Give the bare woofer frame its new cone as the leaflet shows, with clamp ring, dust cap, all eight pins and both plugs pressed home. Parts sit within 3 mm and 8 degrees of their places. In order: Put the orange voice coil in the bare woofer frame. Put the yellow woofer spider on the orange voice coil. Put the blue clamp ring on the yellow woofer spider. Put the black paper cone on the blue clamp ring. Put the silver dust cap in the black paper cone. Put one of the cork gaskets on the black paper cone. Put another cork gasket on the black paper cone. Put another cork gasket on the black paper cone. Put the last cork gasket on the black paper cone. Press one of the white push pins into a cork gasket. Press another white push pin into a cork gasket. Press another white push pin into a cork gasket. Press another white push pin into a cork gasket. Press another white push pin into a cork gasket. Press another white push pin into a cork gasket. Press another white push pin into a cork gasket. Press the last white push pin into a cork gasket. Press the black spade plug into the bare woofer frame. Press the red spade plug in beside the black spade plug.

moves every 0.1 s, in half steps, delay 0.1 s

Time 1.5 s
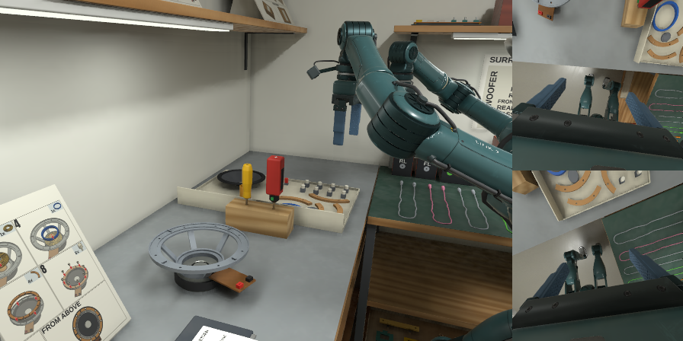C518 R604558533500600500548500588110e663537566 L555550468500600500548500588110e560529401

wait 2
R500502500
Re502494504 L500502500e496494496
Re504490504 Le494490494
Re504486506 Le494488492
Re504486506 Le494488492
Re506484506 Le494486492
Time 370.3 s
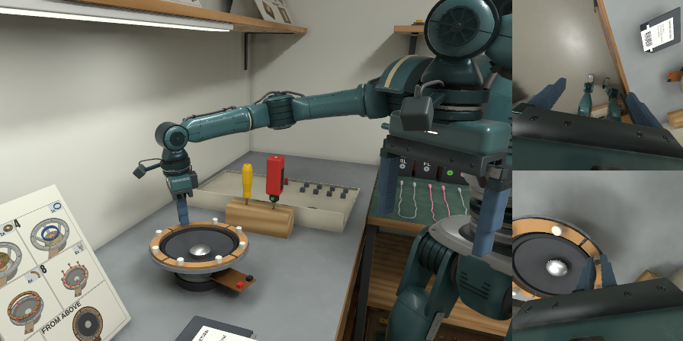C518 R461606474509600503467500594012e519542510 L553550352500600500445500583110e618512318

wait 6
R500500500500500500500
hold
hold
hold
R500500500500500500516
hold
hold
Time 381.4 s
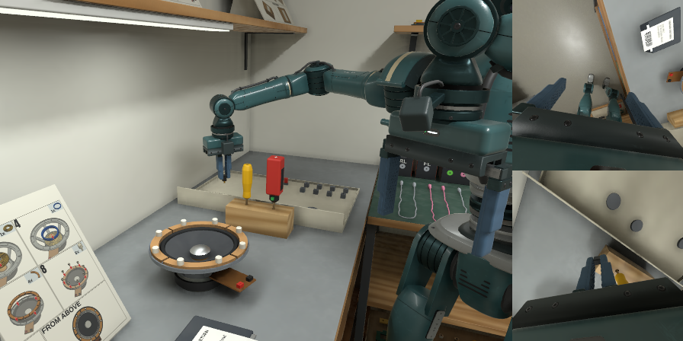C518 R480597533502600507590495544012e550523548 L553550352500600500445500583110e618511318

R502488400
R506486397502500502500
R512490397
R518492399
R523492401500498502500
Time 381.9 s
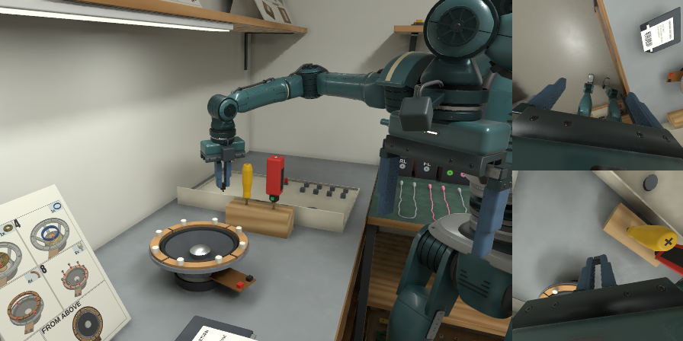C518 R483594504499600509590497544012e544525544 L553550352500600500445500583110e618511318

R523490403
R525494402502500502500
R527500400e456508458
R529500400
R531498400500498502500
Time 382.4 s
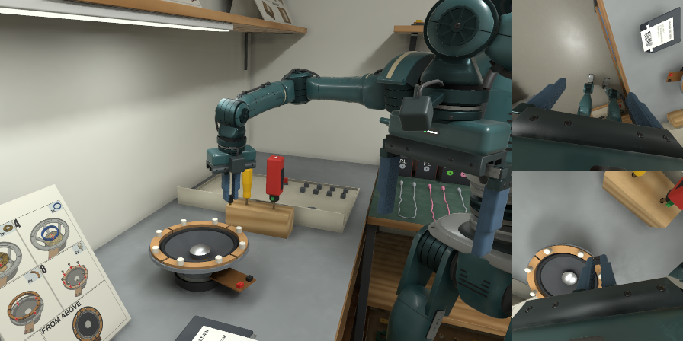C518 R489592477497599510589498545012e534528535 L553550352500600500445500583110e618511318

R531500402502494502500e455508442
R527502402502486502500
R527510402500476502500
R531522402500468502500
R533536410500464504500
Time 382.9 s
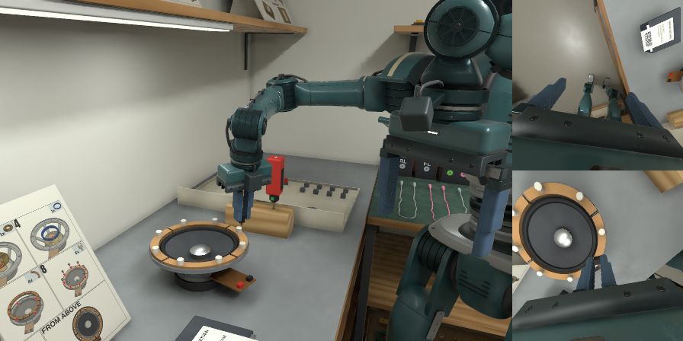C518 R498594450494599511582499557012e522531518 L553550352500600500445500583110e618511318

R530544420500464504500
R521546441500468502500
R510546463500472502500
R501546486500482500500e497512484
R496542500500492500500
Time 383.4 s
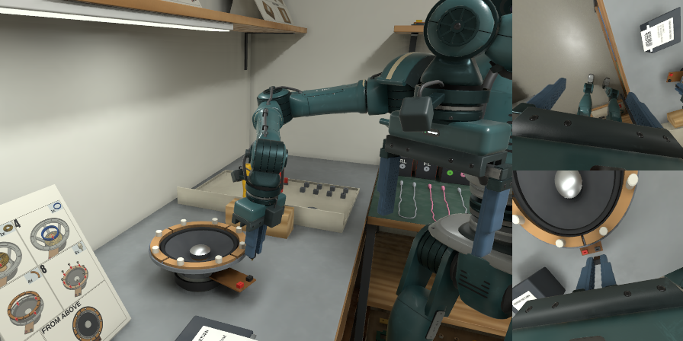C518 R503606433489599509562500578012e516538503 L553550352500600500445500583110e618511318

R492530504
R494518504
R496506502
hold
hold
hold
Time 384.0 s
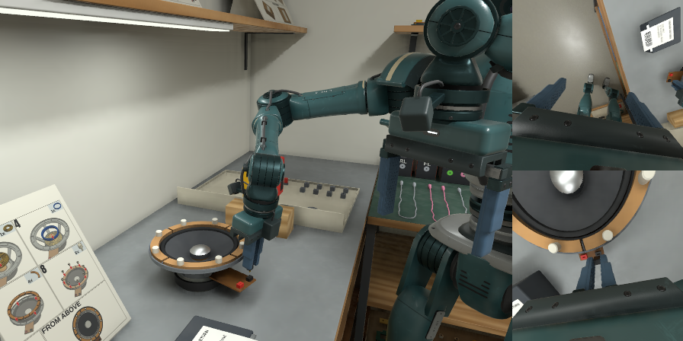C518 R502611434488599509561500580012e516540502 L553550352500600500445500583110e618511318

hold
R500502500
R500506502498500498500
R500510502
R498512502
R498510502
hold
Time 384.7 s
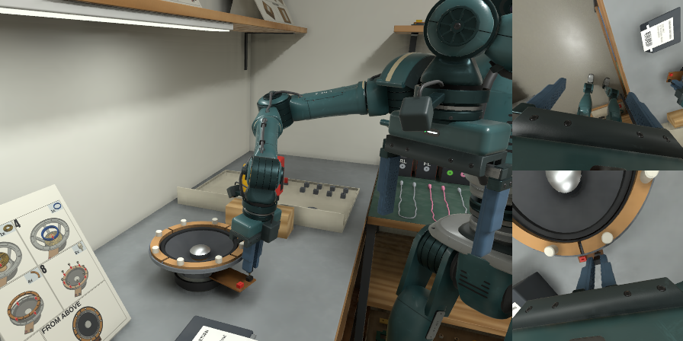C518 R502614435489599508561500580012e517540503 L553550352500600500445500583110e618511318

hold
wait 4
R500502500
hold
R500504500
R500504500
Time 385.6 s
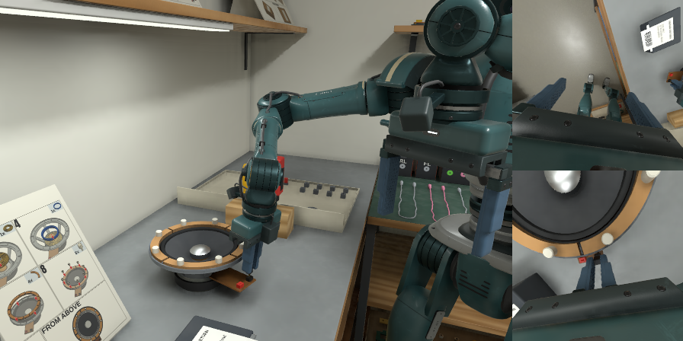C518 R502614435489599508561500580012e517541503 L553550352500600500445500583110e618511318

R500504500
R500504500
R500504502
R500506502
R500506502
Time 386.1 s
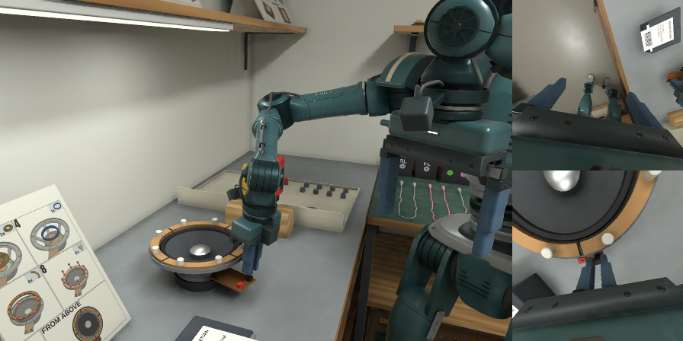C518 R502615435489599508561500580012e517541503 L553550352500600500445500583110e618511318

R500506502
R500508502
R500510500
R500510500
R500510502
R500512502
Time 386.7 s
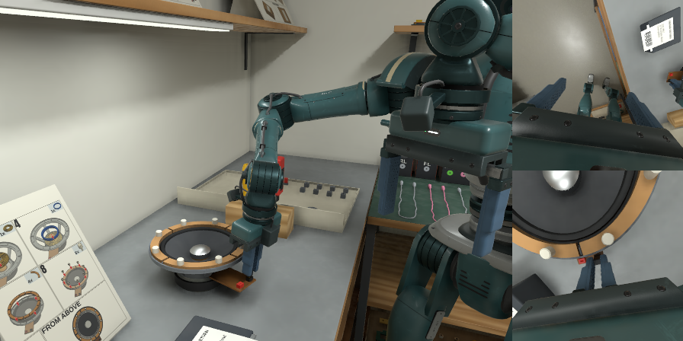C518 R502616435489599508561500580012e517541502 L553550352500600500445500583110e618511318

R500514502
R500514502
R500512502
R500514500
hold
R498502500
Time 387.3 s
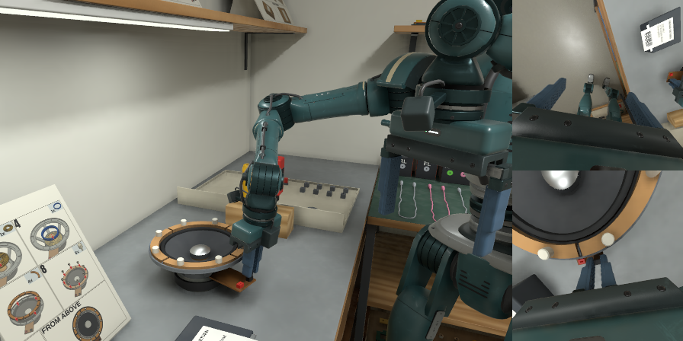C518 R502616435489599508561500580012e517542502 L553550352500600500445500583110e618511318

hold
hold
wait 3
R498500500
hold
hold
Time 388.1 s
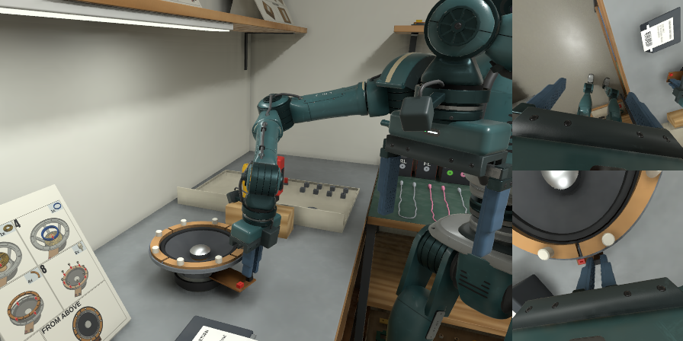C518 R502616435490599508561500580012e517542502 L553550352500600500445500583110e618511318

R498498500
hold
hold
R498496500
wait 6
R500500500500500500500
hold
hold
hold
R500500500500500500516
hold
hold
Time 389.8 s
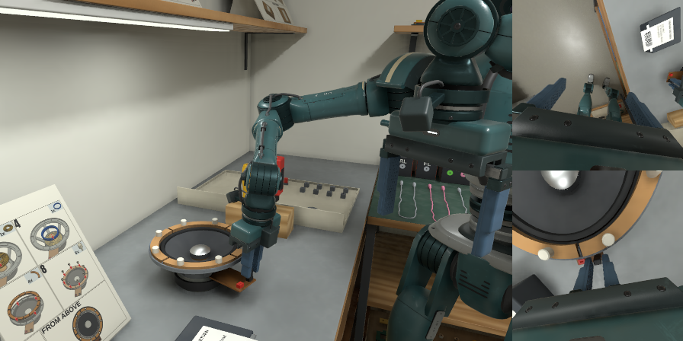C518 R502616435490599508561500580022e517542502 L553550352500600500445500583110e618511318

hold
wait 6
R502486498500500502500
R506468496
R508452496
R506442498500502500500
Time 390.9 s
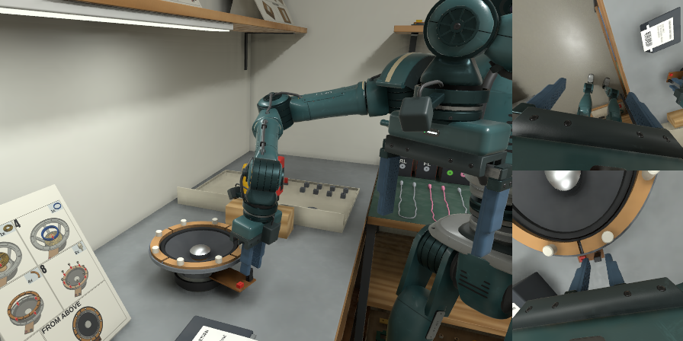C518 R502613434489599508561501580028e517541503 L553550352500600500445500583110e618511318

R499436514500512500500
R488440535500522498500
R473454562500528498500
R465468584500530498500
R459480594498528498500e532476570
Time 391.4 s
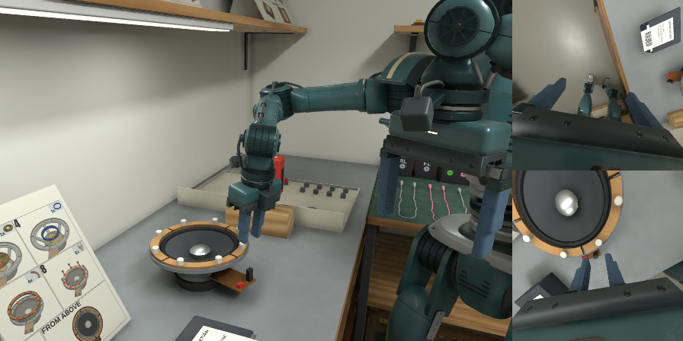C518 R500598442491599509571500570028e518535510 L553550352500600500445500583110e618511318

R459488596500526498500
R461494598500522498500
R465498600500518498500
R467500600500512500500
R469500600498508500500
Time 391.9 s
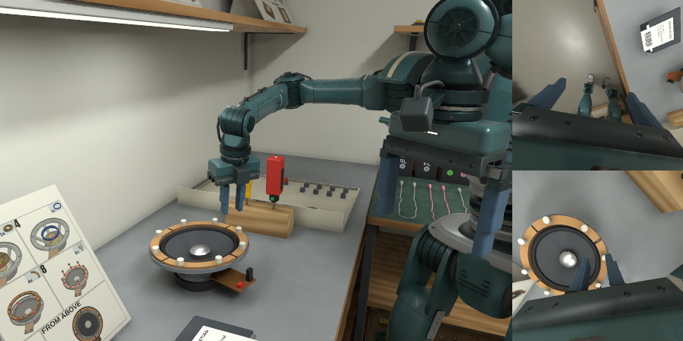C518 R489594468495599510586500552028e528530528 L553550352500600500445500583110e618511318

R471500600
R472500602500504498500
R473502600500504498500
R475502598
R481504599500504498500
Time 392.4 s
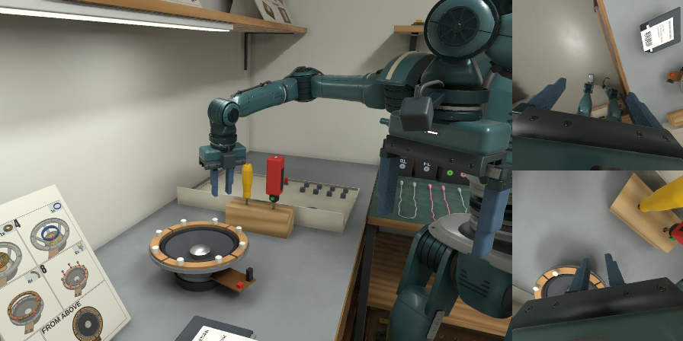C518 R481594496496600508588499547028e539527540 L553550352500600500445500583110e618511318

R488504601
R494506601500504498500
R502504600498504498500e533496522
R515504599498504500500
R530506601500506500500
